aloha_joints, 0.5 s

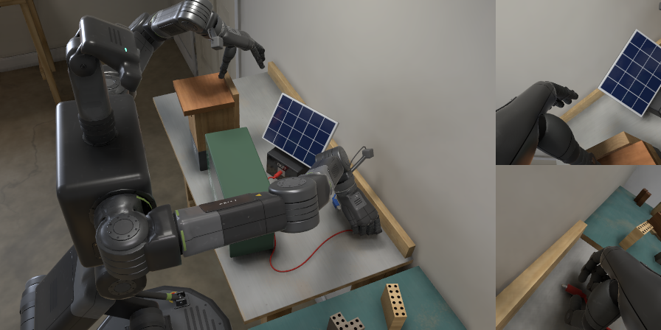R joints 91 0 -121 54 -109 83 -39, 622 -91 18, 21 3 -98, 26 -97 2, 11, tips 17 27 106, 18 63 107, 6 43 73, -10 40 65, -21 39 59. L joints 85 69 -43 131 74 -106 54, 386 307 316, 6 9 -99, -99 -8 -7, 96, tips 15 12 123, 21 -106 124, 4 -106 125, -13 -107 122, -28 -104 102. Torso joints 287. Base. Camera 92 -760 1049, 20 68 -71, 96 -28 0
[1.478, 1.202, -0.753, 2.282, 1.288, -1.847, 0.941, 1.00, 0.015, 0.012, 0.123, 0.021, -0.106, 0.124, 0.004, -0.106, 0.125, -0.013, -0.107, 0.122, -0.028, -0.104, 0.102, 1.596, -0.008, -2.117, 0.949, -1.900, 1.440, -0.681, 0.12, 0.017, 0.027, 0.106, 0.018, 0.063, 0.107, 0.006, 0.043, 0.073, -0.010, 0.040, 0.065, -0.021, 0.039, 0.059, 0.287, 0.000, 0.000, 0.000]

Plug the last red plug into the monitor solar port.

[1.469, 1.206, -0.756, 2.285, 1.283, -1.839, 0.942, 1.00, 0.015, 0.012, 0.123, 0.021, -0.106, 0.124, 0.004, -0.106, 0.125, -0.013, -0.107, 0.122, -0.028, -0.104, 0.102, 1.525, -0.018, -2.082, 0.885, -1.960, 1.435, -0.695, 0.11, 0.017, 0.029, 0.107, 0.017, 0.065, 0.108, 0.006, 0.043, 0.074, -0.010, 0.040, 0.066, -0.021, 0.039, 0.060, 0.289, 0.000, 0.000, 0.000]
